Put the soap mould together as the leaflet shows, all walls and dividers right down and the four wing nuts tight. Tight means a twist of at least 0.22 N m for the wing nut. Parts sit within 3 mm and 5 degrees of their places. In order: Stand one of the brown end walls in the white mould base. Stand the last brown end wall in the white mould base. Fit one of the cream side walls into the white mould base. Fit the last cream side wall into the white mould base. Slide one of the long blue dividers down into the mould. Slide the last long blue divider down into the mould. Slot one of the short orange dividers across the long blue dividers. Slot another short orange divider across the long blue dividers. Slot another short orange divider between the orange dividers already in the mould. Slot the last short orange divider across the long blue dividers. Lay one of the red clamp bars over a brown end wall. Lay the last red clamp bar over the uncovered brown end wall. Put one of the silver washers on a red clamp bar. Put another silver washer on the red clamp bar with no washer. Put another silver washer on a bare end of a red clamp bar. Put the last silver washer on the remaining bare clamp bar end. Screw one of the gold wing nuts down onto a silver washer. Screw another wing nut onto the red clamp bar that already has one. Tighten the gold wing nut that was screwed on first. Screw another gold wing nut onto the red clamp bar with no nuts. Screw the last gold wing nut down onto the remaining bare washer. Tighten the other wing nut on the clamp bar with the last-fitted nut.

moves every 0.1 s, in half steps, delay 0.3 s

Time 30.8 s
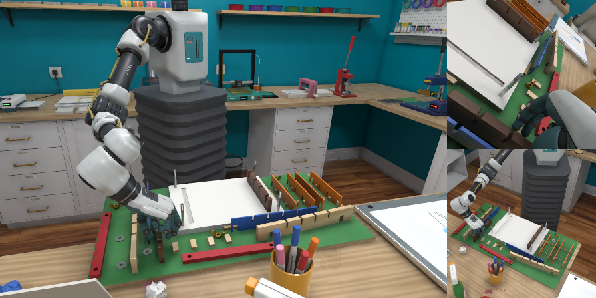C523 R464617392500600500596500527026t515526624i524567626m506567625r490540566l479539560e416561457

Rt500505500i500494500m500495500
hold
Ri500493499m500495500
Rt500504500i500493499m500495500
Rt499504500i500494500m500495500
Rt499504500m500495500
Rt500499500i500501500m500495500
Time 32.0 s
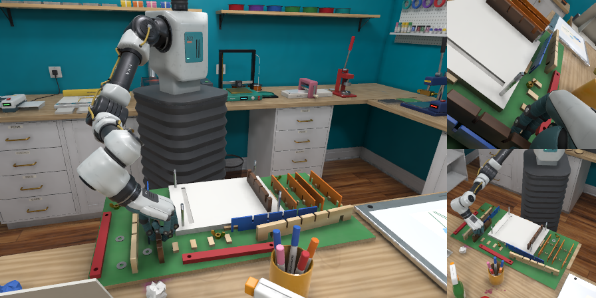C523 R464616392500600500596500527011t515531625i524558625m506556626r490540566l479539560e416561457

Rt503525490r500500497l501500497
Rr500500497
Rl500500498
Rr500500497l500500498
hold
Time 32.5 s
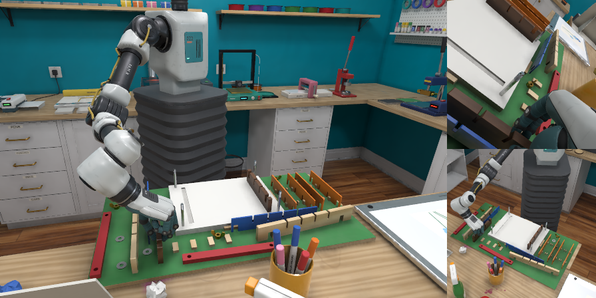C523 R464617392500600500596500527006t515535624i523556626m506556625r490540563l479539556e416561457

R500492504i498485494r500501497l500501498
R500470504
R500442502
R500412502i496486494r499501499l500501499
R504398508
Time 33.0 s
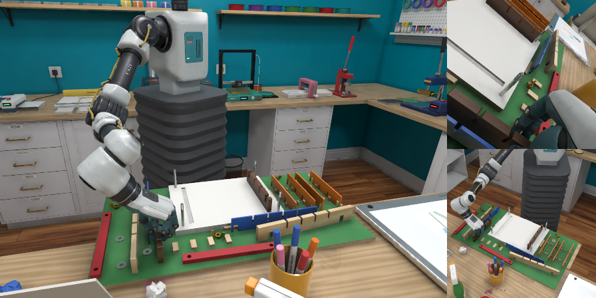C523 R464616392500600500596500527006t515535624i524556626m506556625r491540558l479540553e416561457

R517406531500502504500
R532426555500502508500r500501499l500501499
R545458578502502512500
R554482592501500514500
R560498598501502514500
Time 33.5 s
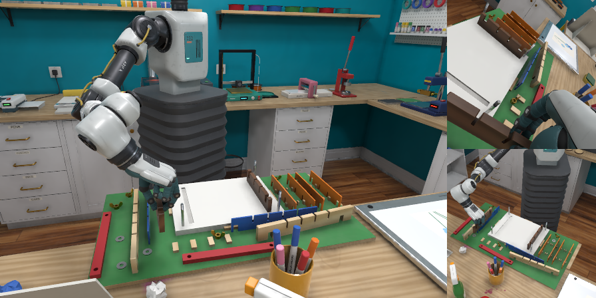C523 R467593397497600499596503526006t515535624i523556626m506556625r490542557l478541552e407556456

R558504596502502512500
R551526586502502512500
R543548572500500510500
R526562545500500506500
R509562518
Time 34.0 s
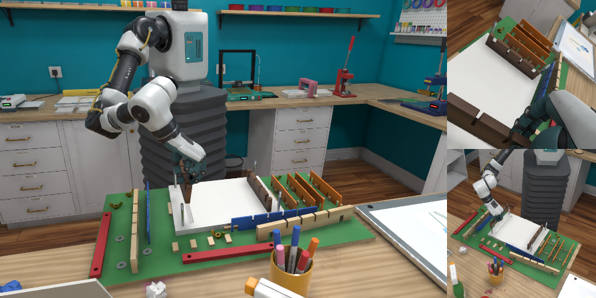C523 R480592419487599499596513525006t515535624i523556626m506556625r490542556l478542551e412566464

R502556504
R500542502
R500522502500500502500
hold
hold
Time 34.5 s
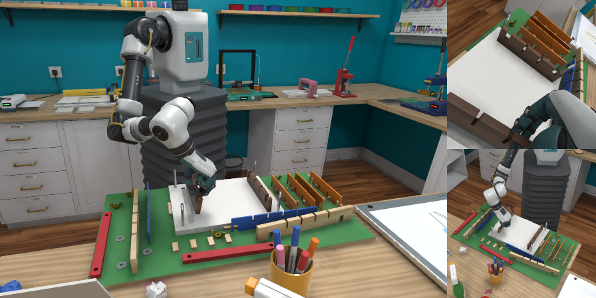C523 R484608426483599500595517525006t515535624i523556626m506556625r490542556l478542551e422577476

hold
hold
R492498500502502498500
R482498497506504498500
R478500495508504498500
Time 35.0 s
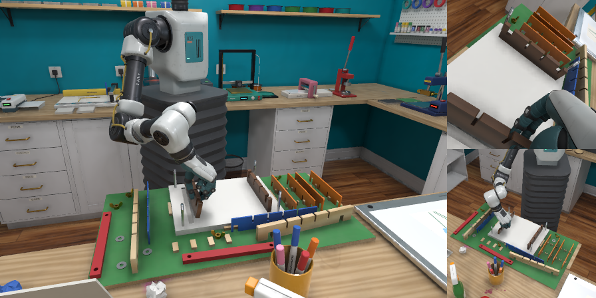C523 R484610426482598500595517525006t515535624i523556626m506556625r490542556l478542551e423578477

R480500495508504500500
R488504498
R498504500i497485494m499490495r500501499
R502504502
R502504502
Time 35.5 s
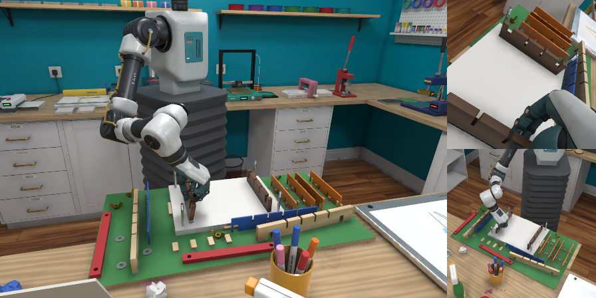C523 R479611425483598505596516523006t515535624i523556626m506556625r490542556l478542551e417576475

R502504500
R502500498498500498500
R502498500494500498500
R502500504490500498500
R504500506
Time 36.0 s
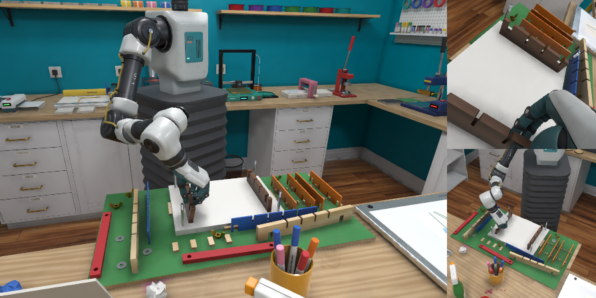C523 R480613425483598506596515523006t515535624i523556626m506556625r490543556l478542551e417576475

R504498504498500494500t504524491i497484493
R498500500505500484500
R490500500507500474500
R486502499507500476500
R490504500505500482500
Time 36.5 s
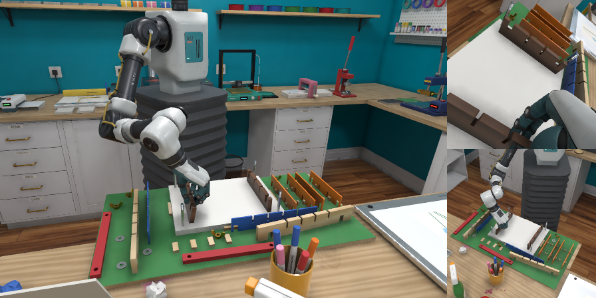C523 R480613425487599502597512522006t515535624i524555626m506556625r490543556l478542551e415577477

R496502502502500490500
hold
hold
hold
Rt502519494i497488495m500493497
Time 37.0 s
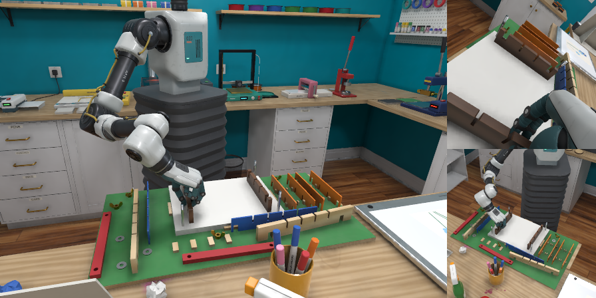C523 R478614425503600505597496522006t515534624i524555626m506556625r490543556l478542551e403571474

Rt501506498i499496498m500498499
Rt500499500i500501500m500501500
Rt500497500i500503500m500503500
Rt500495500i500505500m500505500
Rt500491500i501513500m500511500r500498504l501498502
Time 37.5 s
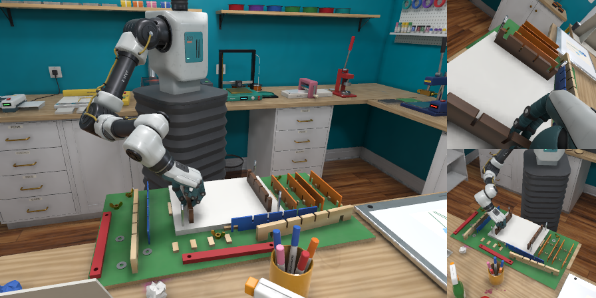C523 R478614425503600506597496522008t515533624i524556626m506557625r490543556l478542551e403571474

Rt500494500i499511500m500509500r500499503l501497503
Rt500497500i499507500m500505500r500498507l500498506
Ri499501500r500499504l500499503
Rt500501500l500500502
Rr500500502l500500502
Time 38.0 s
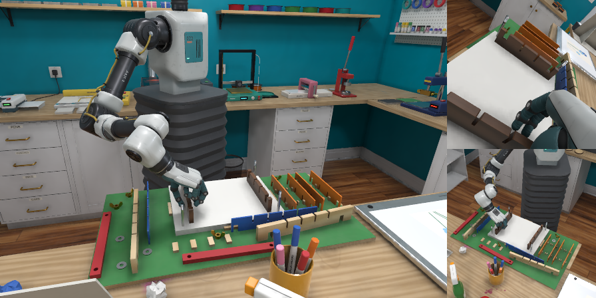C523 R478614425503600506597496522028t515525625i524568626m506567625r490541559l479539553e403571474

Rr500501503
R502492500r500500502
R502472502r500500502l501500502
R500448500
R490428488
R477420469r500500501
